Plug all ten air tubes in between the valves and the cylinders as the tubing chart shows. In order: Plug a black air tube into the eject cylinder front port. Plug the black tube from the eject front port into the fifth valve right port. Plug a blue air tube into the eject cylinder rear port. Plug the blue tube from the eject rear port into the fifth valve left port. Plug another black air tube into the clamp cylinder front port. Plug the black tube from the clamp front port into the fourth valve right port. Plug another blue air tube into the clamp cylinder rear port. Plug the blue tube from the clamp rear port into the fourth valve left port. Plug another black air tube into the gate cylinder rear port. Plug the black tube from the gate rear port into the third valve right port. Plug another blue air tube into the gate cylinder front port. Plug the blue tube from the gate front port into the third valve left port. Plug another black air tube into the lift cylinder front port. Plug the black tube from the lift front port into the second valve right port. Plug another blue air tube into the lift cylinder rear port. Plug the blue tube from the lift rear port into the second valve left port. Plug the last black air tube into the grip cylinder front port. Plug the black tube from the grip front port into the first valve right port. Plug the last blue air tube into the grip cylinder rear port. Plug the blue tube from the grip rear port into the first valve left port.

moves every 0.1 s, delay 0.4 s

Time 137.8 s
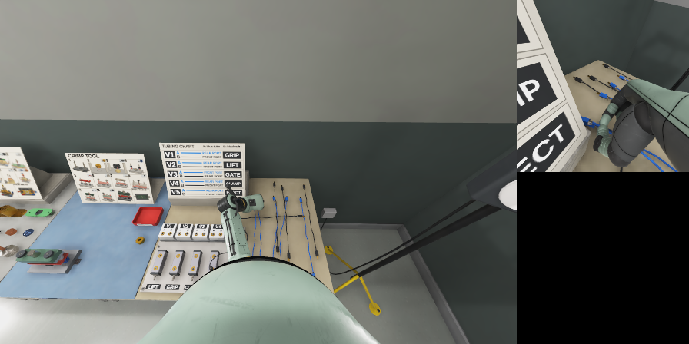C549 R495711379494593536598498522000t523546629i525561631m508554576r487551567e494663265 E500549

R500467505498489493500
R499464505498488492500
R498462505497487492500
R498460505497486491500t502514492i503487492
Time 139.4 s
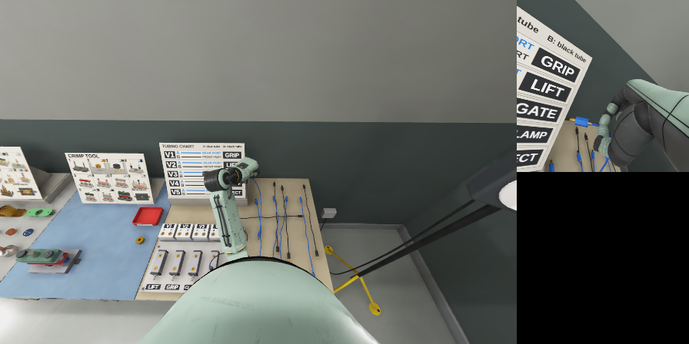C549 R491653379522594524547468582000t523546629i525562631m508554576r487551567e491660273 E500549

R495480482498488489500
R496480484497488489500
R496481486497489489500
R496482489497490489500
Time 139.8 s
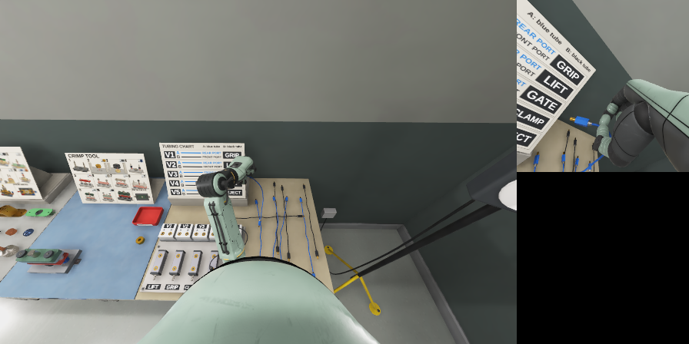C549 R489643371533591526524465591000t523546629i525562631m508554576r487551567e490661271 E500549

R496483493497490489500
R496484497497490488500t503522486i505480485
R496486501497491488500t502518489i504483488m500501498r500501499
R495488505496492488500t501514492i503487491
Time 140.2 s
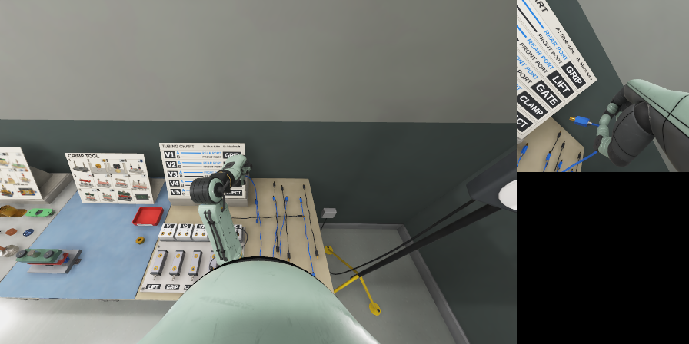C549 R488634364544585530501466594000t523546629i525562631m508554576r487551567e489661270 E500549

R494489507495493489500t501512494i502489493
R494492509495493489500
R494494510495494490500i502488492m500499501r500500501
R494497509495495491500t501514492i501486491
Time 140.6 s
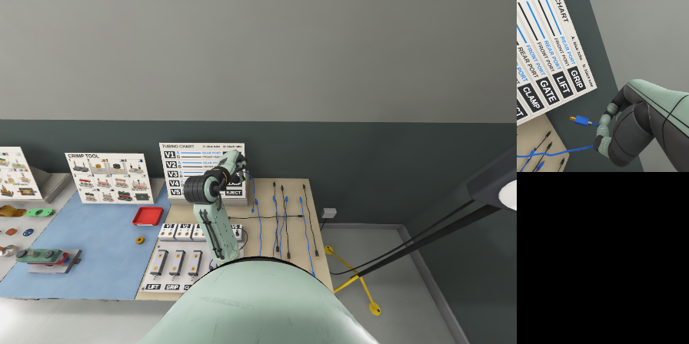C549 R486627363554577533481472594000t523546629i525562631m508555575r487552566e486660273 E500549

R494499509495495492500t500512493i500488492
R495501509495496493500
R496503509495496494500i502488492
R496503508496497495500
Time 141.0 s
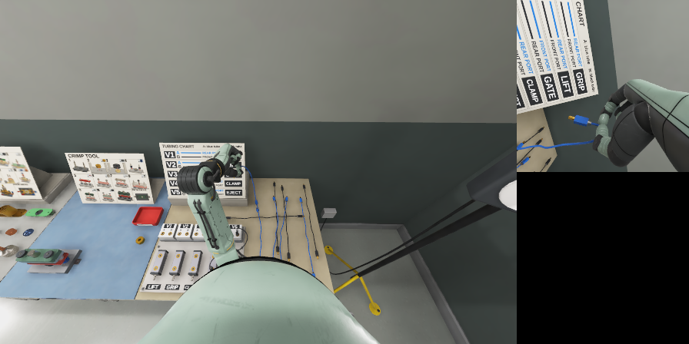C549 R484623367563570533469484594000t524546630i527562632m508554575r487552566e482657279 E500549

R497502506497498496500
R498502504498498498500
R499502502498499499500
hold
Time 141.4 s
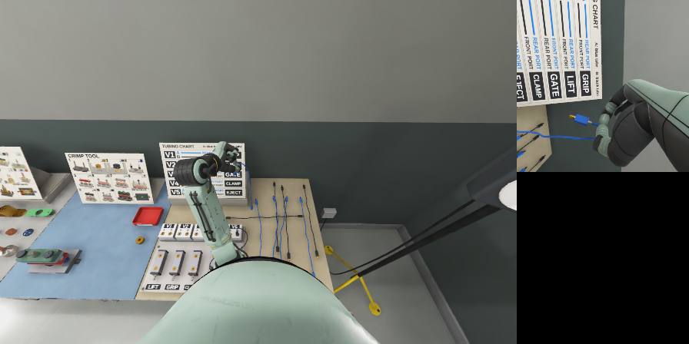C549 R482624371568566532462495592000t523546629i526562632m508554575r487552567e480655283 E500549

hold
hold
hold
hold
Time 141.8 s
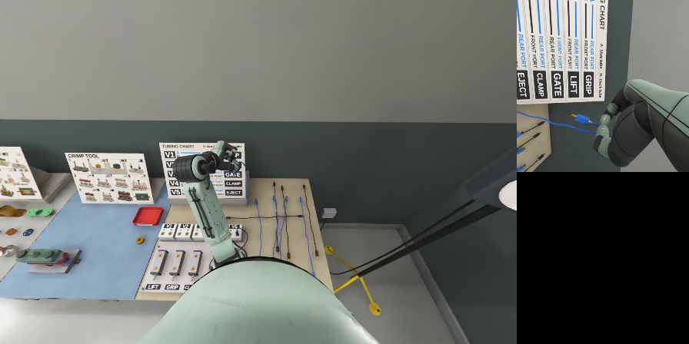C549 R482625373570565531460500592000t523546629i525562632m508554575r487552567e479654285 E500549

R500500500500500499500
hold
hold
R498501497500500501500
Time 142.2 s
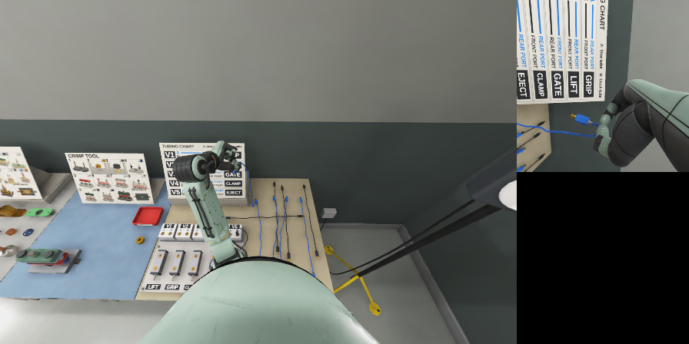C549 R482625373570565531460500592000t523546629i525562632m508554575r487552567e479654285 E500549

R496504493501500501500
R493508487501501501500
R490512481502501502500
R487515475502501502500t501513493
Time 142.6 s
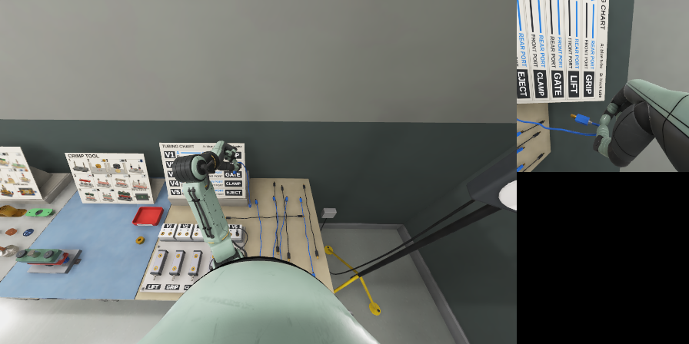C549 R481625373570564531460500592000t523546629i525562632m508554575r487552567e479654285 E500549

R485518471502501502500
R485520469502500502500t501515492i503486491
R485522468501500502500t502517490i504484489
R485523466501499502500t502519489i504482487
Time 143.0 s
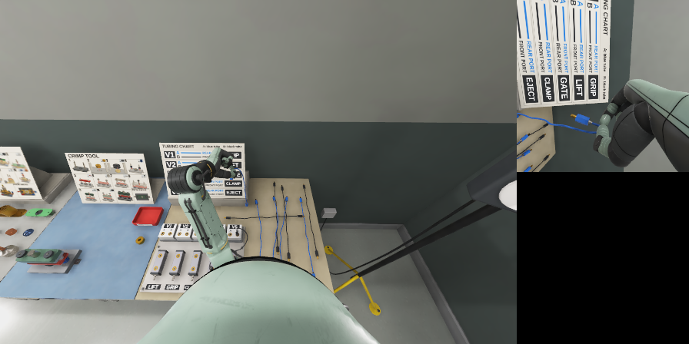C549 R478629366569565532461497592000t523546629i525562631m508554575r487552567e480657279 E500549

R485525465t503521487i505481485
R485528466500498499500t503523486i505479484
R485530469500498497500t503524485i505478483
R486533471499497496500
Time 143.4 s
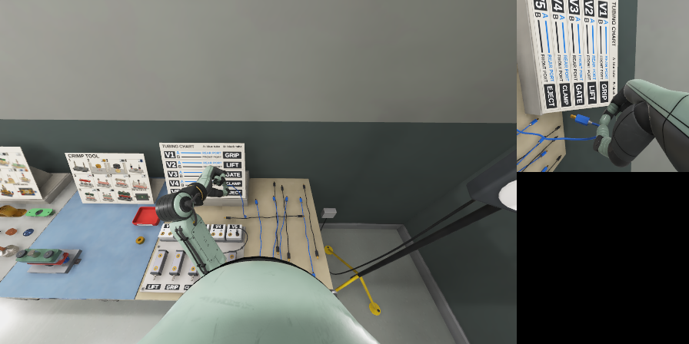C549 R470638352567566534461493592000t523546629i525562631m508554575r487552567e483662264 E500549

R488536472499497495500
R489537472500497494500
R489538473500496493500
R489539475500495492500
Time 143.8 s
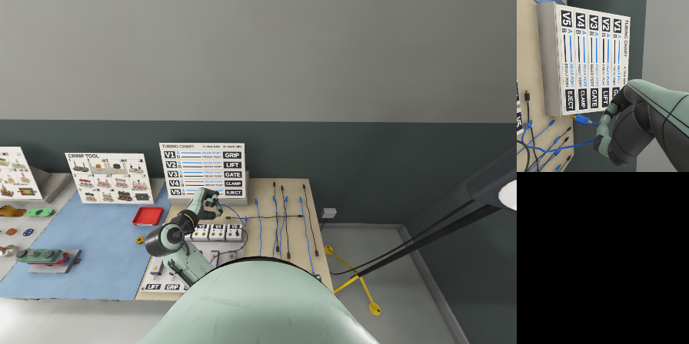C549 R464651338567564537457493590000t523546629i525562631m508554575r487552567e493665250 E500549

R489539477501495492500
R488537477502494492500
R488534478503493493500
R490533480503492494500
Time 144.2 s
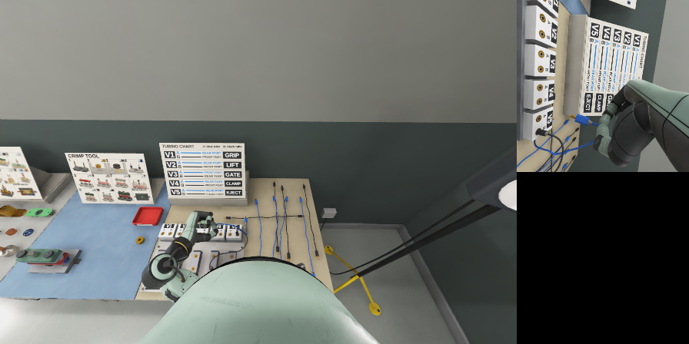C549 R459667326571557541452497587000t523546629i525562631m508554575r487552567e504666241 E500549

R491531483502493495500
R494527489502495497500
R497522494501497498500
R499515497
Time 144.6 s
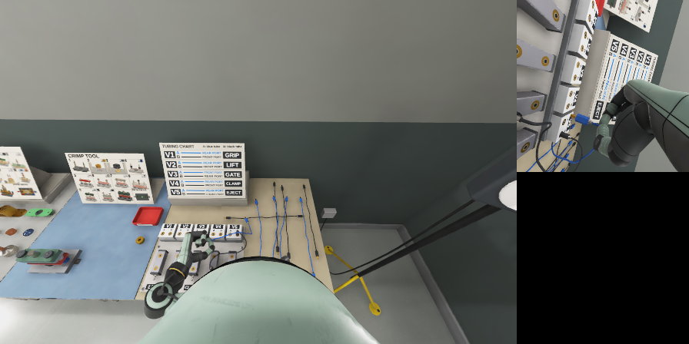C549 R453683316573545551443499582000t523547629i525562631m508554575r487552567e512665239 E500549

R500508499
R500503500t503522486i505479484
Rt502518489i504483487m500501499r500500499
R500500500t501514492i503486491
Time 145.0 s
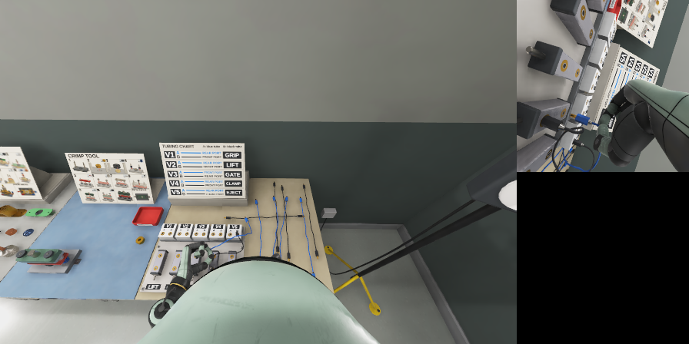C549 R451693312571540558437500578000t523547629i525562631m508554575r487552567e515665240 E500549

Rt501511493i503488492
hold
Rm500499501r500500501
hold
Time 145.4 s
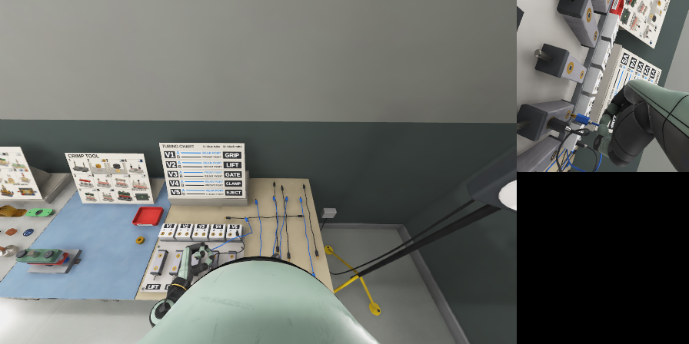C549 R451695311571540557437500578000t523546629i525562631m508554575r487552567e515665240 E500549

Rt501512494
R501500502
R502501504
R503502504
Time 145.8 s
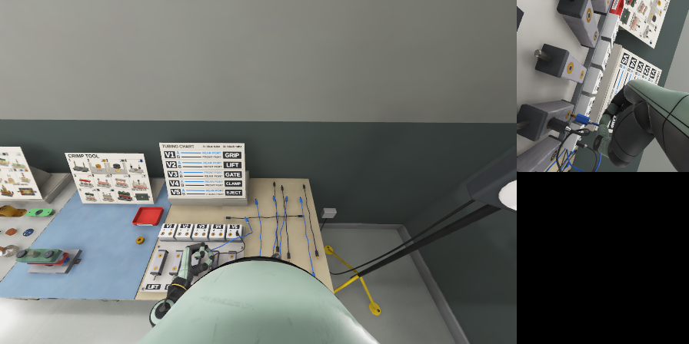C549 R451695311571540557437500578000t523546629i525562631m508554575r487552567e515665240 E500549

R502504502
R501506500
R500506499
R500504499
R500503500
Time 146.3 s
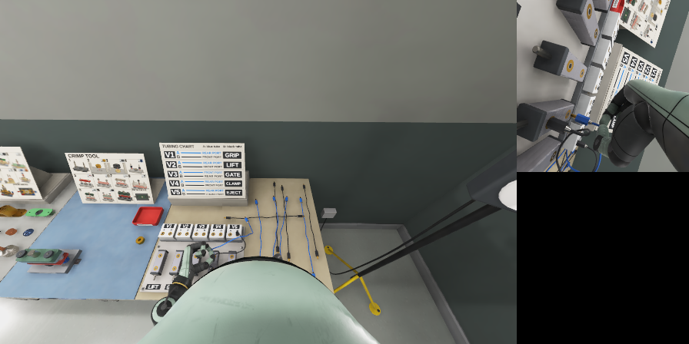C549 R452695313571540557437500578000t523546629i525562631m508554575r487552567e515665240 E500549

R500502500
Rt501514492i503486491m500500501r500499500
R499501499t502517491i504484489
Rt502519489i504482487
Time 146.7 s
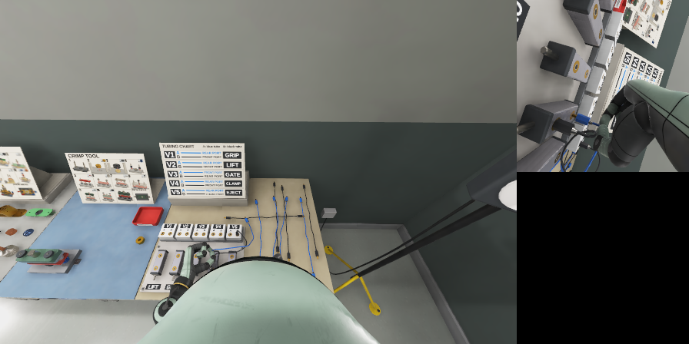C549 R452697313571540557437500578000t523546629i525562631m508554575r487552567e516665240 E500549

R500501499t503521487i505481485
Rt503523486i505479484
Rt503523485i505478483
hold
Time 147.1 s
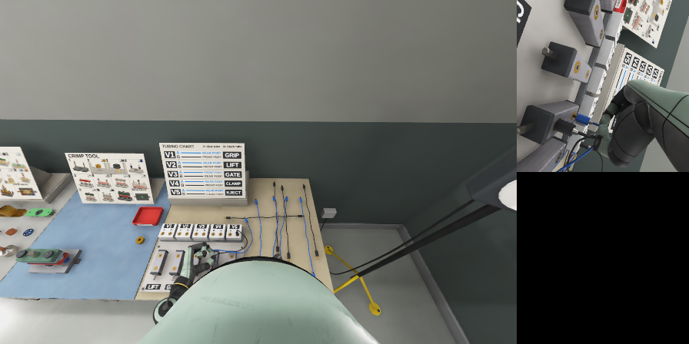C549 R452698313571540557437500578000t523546629i525562631m508554576r487552567e515665240 E500549

hold
R500505500t503521487i505481485m500500501r500500501
R500508500t501511493i502491492m500499506r500498505
R500509500t500500498i500504498m500499510r500497508
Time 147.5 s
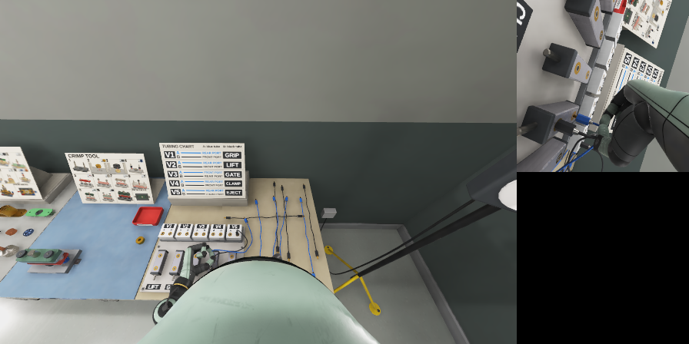C549 R452698312571541557437500578000t523546629i525562631m508554576r487552567e515665240 E500549

R500510500t500495500i499509500m500499507r500499507
R500509500t500494501i498509500m499500507r500499507
Rt500494502i498508501m499500505r500499506
Rt501495501i500502500r500499504
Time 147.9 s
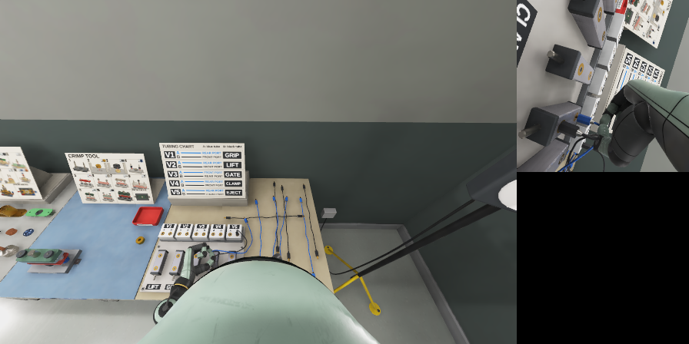C549 R452699312571540557437500578000t523547628i526563631m508553579r487550570e515665240 E500549

Ri500499500m500500502
hold
Rt501501500i500499500
R499501500t501506500i501497500
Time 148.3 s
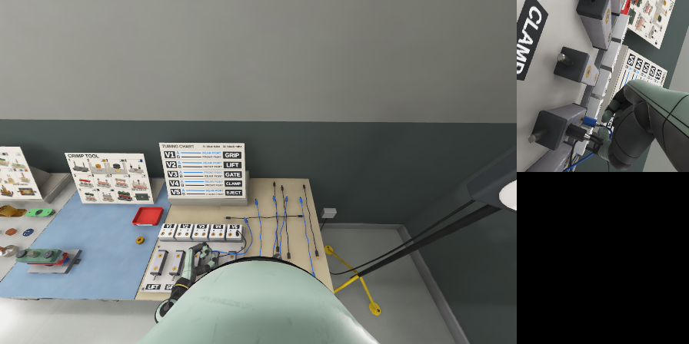C549 R452702312571541557437500578003t521541629i524573631m508553588r487548579e515665240 E500549

R498503500i501495500
hold
Rt501503500i500495500
Rt501503500i500495500
Rt501504500i500495500
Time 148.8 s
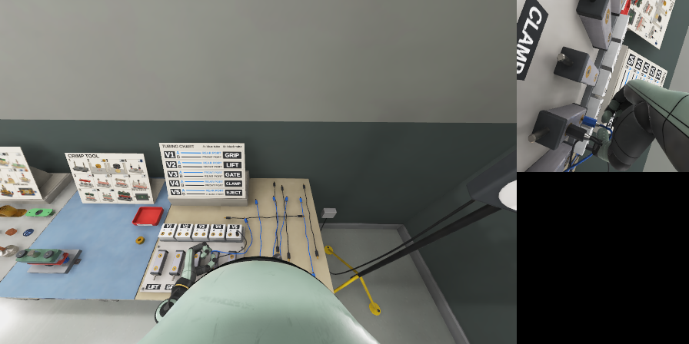C549 R452702312571541557437500578002t522541629i524571631m508552589r487548580e515665240 E500549

Rt501505499i501495499
Rt501505499i501495498
Rt502503498i501497498
R500502501t502505497i501495497m500500498r500500498
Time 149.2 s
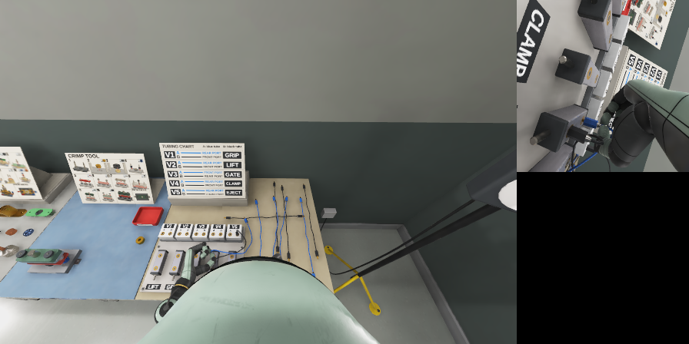C549 R451703312571541557437500578000t521545629i525566631m508552589r487548580e514665240 E500549

R501504500
R501505499m500500497r500501497
R501507499
R501507500
R501506500m500500499
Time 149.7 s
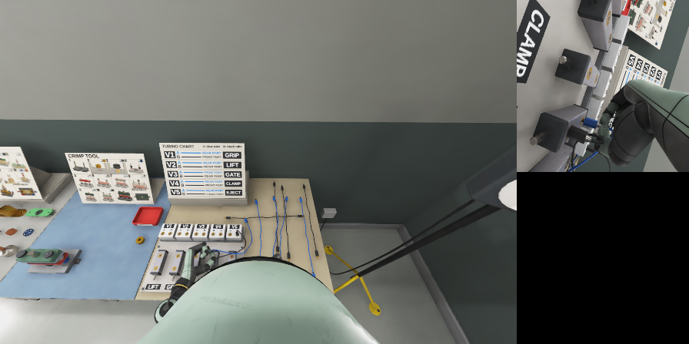C549 R451703312571541557437500578000t521546629i525564631m508552589r487548579e514665240 E500549

R501504500
R501501500
R501499500
R501498500
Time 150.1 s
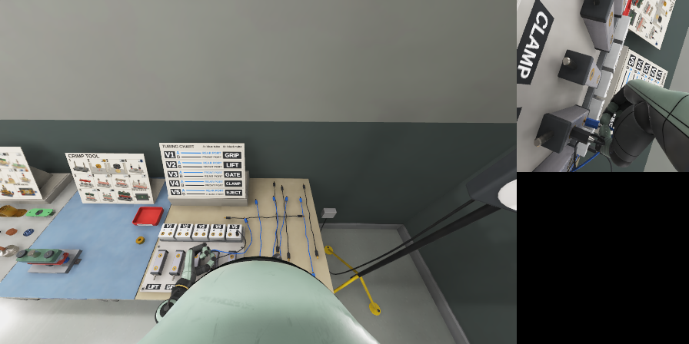C549 R451704312571541557437500578000t520547629i525564631m508552586r487549577e514665240 E500549

R501498500
Rt503505498i501495498
Rt503506497i501494497m500500499r500500499
Rm500500498r500500498
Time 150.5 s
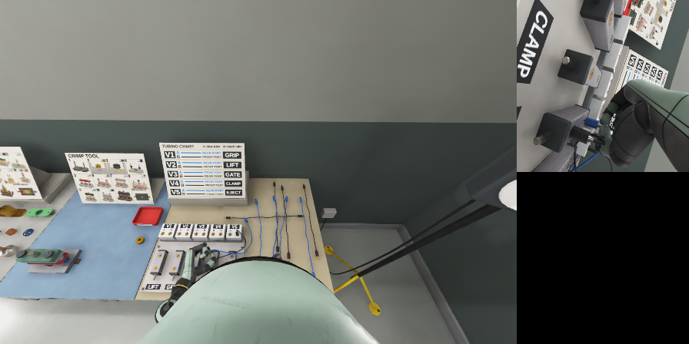C549 R452703312571541557437500578000t520547629i525564631m508553586r487549577e515665240 E500549

Rt503507496i501493496m500500497r500500497
R500500500t502505498i500496498
R500502500
R500503499
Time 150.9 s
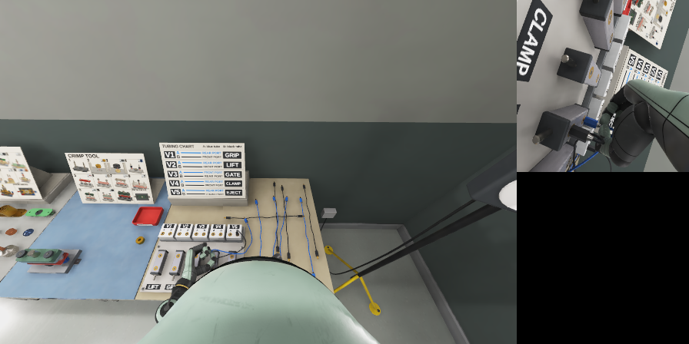C549 R452703312571541557437500578000t520547629i526563631m508553586r487549576e515665240 E500549

R500504499i501495497
Rt503506497i501494497
Rt503507497
Rt503507496i501493496
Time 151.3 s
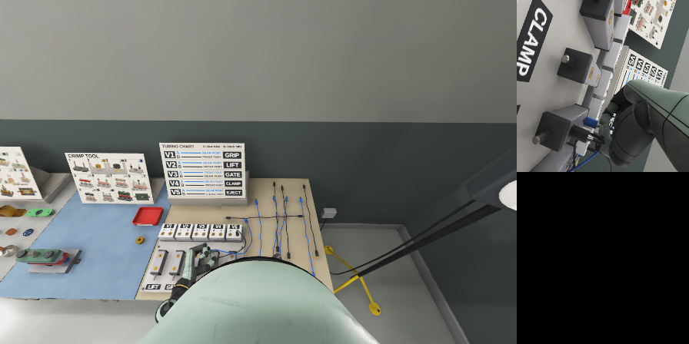C549 R452703312571540557437500578000t520547629i525563631m508553583r487549574e515665240 E500549

Rt504508496
Ri502492496
R501504500t504509496i502492496
R502505500t504509495i502491495
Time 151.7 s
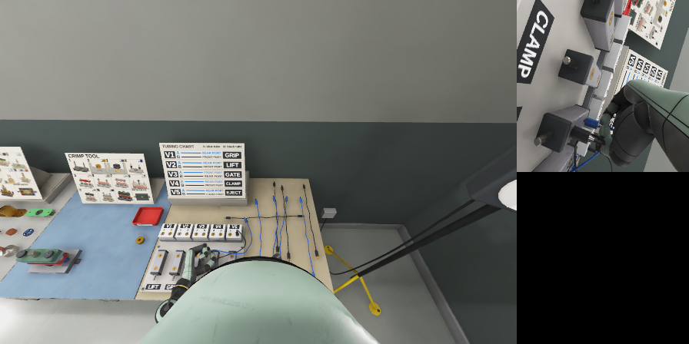C549 R451704312571541557437500578000t520547629i525563631m508553583r487549573e515665240 E500549

R502506500t504510495
R502507500i501490494
Rt504511495m500500499
Rt503511494i500489493r500501499
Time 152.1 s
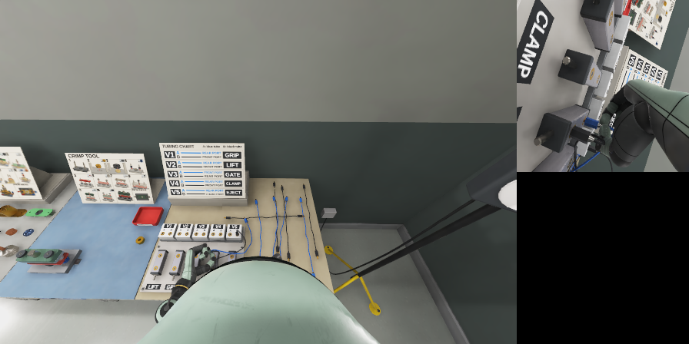C549 R451704312571541557437500578000t520547629i526563631m508553583r487549573e515665240 E500549

Rt503511494
Rt503512494i498488493m500500499
Rr500500499
Rt503512493
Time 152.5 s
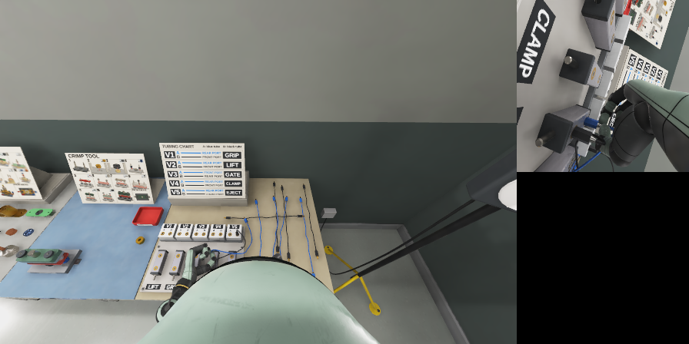C549 R452704312571541557437499578000t520548628i528563631m508553582r487549573e515665240 E500549

Rt504513493i500487492m500500499
Ri500486491r500500499
Rt505514493i502486491
Rm500501499
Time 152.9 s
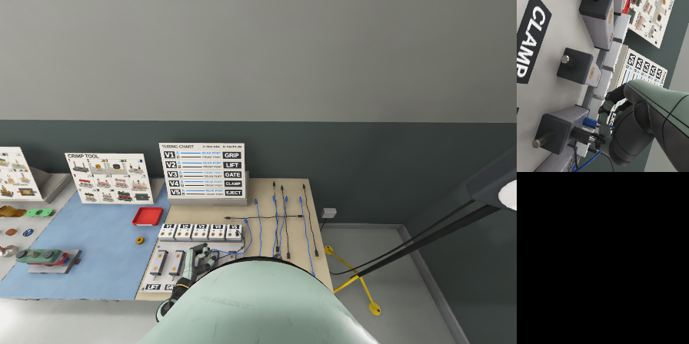C549 R452704313571541557438499578000t520549628i528562631m508553581r487550572e515665240 E500549

Rt506514492i503485490
Rt506515492r500501499
Rt506515491i504484489m500500499
R501503500t506516491
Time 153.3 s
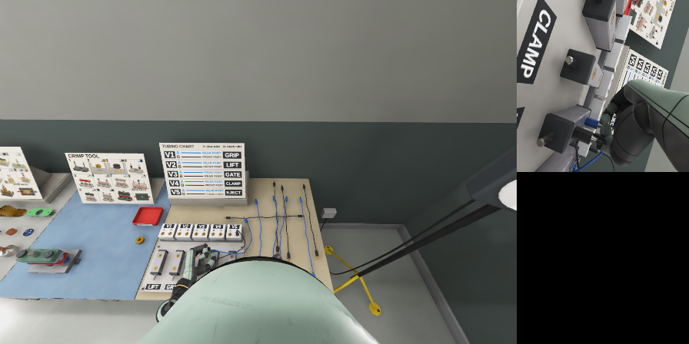C549 R452704312571541557437500578000t519550627i525562631m508553580r487550571e515665240 E500549

R501501500i504483489m500500499r500500499
R501499499t506517490i504483488m500500499
R501498499t506517490i504482488
R500497500t506518489i504482487m500500499r500500499
hold
Rt506519488i504481486m500500499
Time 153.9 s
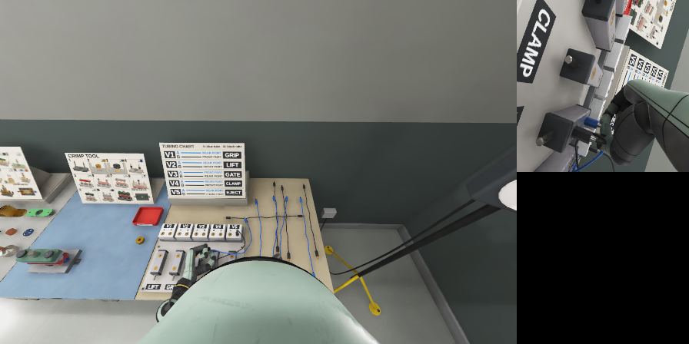C549 R452704312571541557437500578000t519551627i525562630m508553579r487551570e515665240 E500549

Rt505516490i503483488
Rt505514492i503486490
Rt504511494i502488492m500500501r500500501
Rt504509496i502491494m500500502r500500502
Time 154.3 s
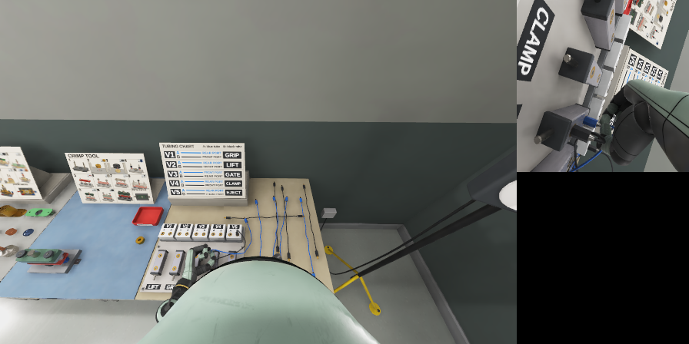C549 R452703312571540557437500578000t520550627i526562630m508553578r487551569e515665240 E500549

R500498499t503506498i501493496m500500503r500499503
Rt503503499i500496498m500499504r500499503
Rm500499504r500499504
Rm500499504
Rm500500503r500499503
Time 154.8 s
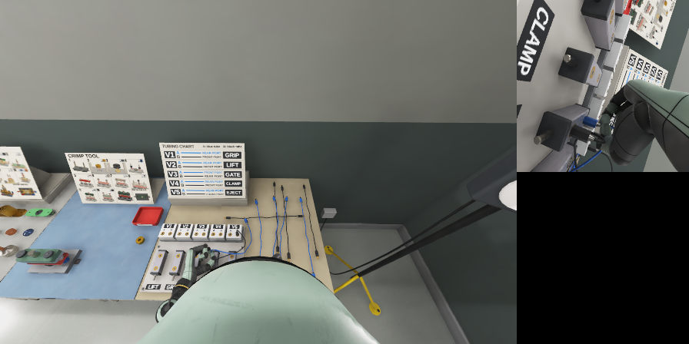C549 R452703312571540557437500578000t520550628i526562631m508553579r487551570e515665240 E500549

hold
Rt502501499i500499498m500500502
Rt502494500i499507499m500500503r500500503
Rt502489500i498513499m500499504r500500504
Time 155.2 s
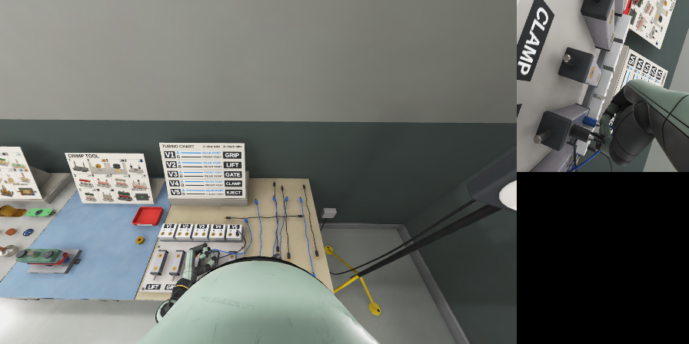C549 R452703312571540557437500578000t520549629i525562631m508552583r487550574e515665240 E500549

Rt502489500i499513500m500500503
Rt502490500i499510500m500501503
Rt502493500i500503500
hold
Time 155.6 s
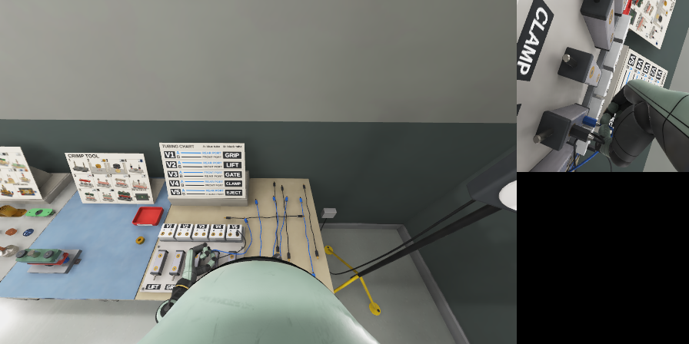C549 R452703312571540557437500578000t521546628i525566630m508552586r487549577e515665240 E500549

Rt501497500i500499500
hold
Rt501499501
R498499499t501500501
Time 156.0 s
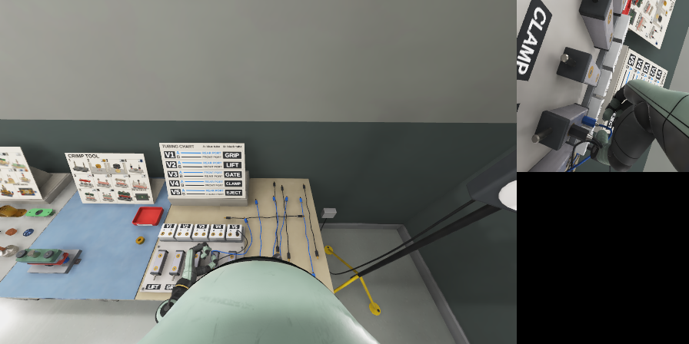C549 R452703312571541557437500578011t522535628i524577630m508553590r487549579e515665240 E500549

R497498497t501501501
R493495494t501501500
R490490491t501502500
R488483490
R488477490500501501500
R491474492500502505500t500501500
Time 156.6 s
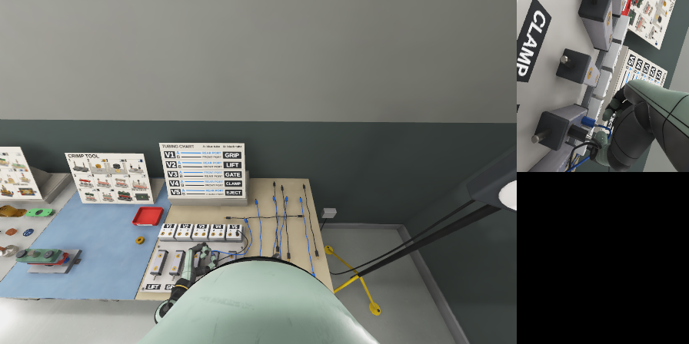C549 R451702311571541557437500578012t522534629i524576630m508553590r487549579e515665240 E500549

R494474495500503509500t499501500
R498478498500504512500
R500481500500505514500
R501483501499506516500
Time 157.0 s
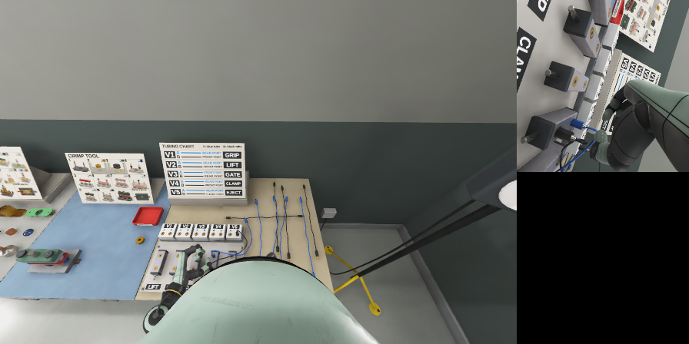C549 R447695307571541557437500578010t523536629i524576630m508553590r487549579e512665242 E500549

R501484501499506516500
R502486502500506515500
R504488504500508515500
R508491507500510514500
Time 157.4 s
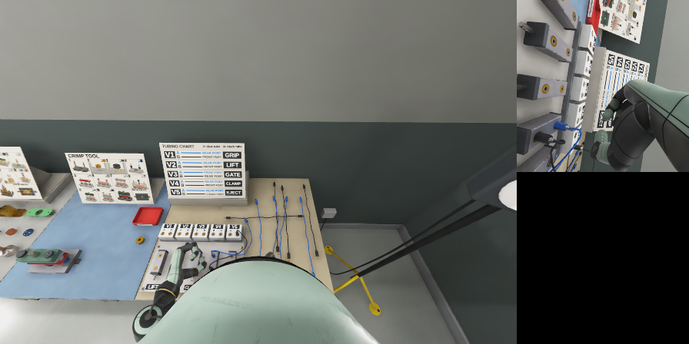C549 R445686306565554553443489581009t522536629i524576630m508553590r487549579e511665242 E500549

R511494510500511513500
R512497512499512512500
R513499513500513511500
R513499513500513511500
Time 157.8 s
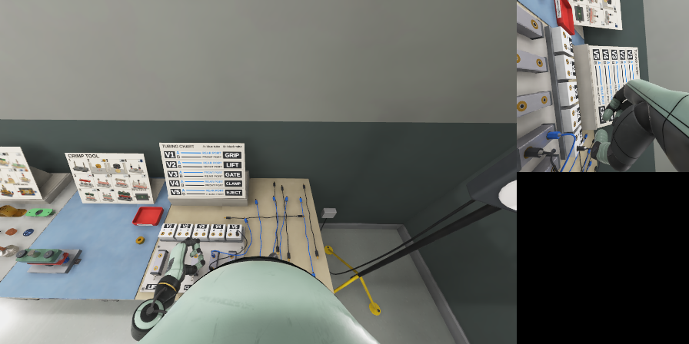C549 R445680307555569546456477587009t522536629i524576630m508553590r487549579e512665241 E500549

R513499514500513511500
R513499514501513511500
R513499513502514511500
R514499513502514510500
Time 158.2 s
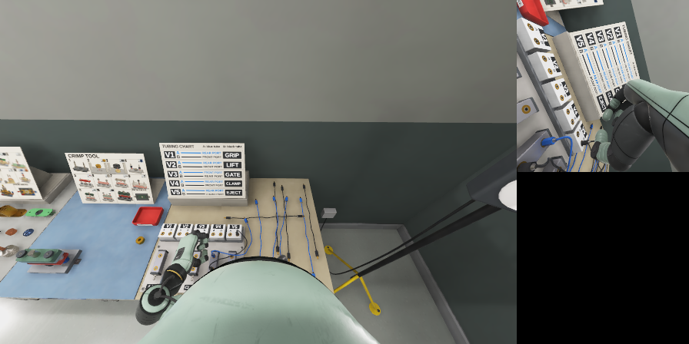C549 R450679311548580536478471593009t522536629i524576630m508553590r487549579e512665240 E500549

R514499513501514510500
R514499513502514510500
R514499513502513510500
R514498513502513510500
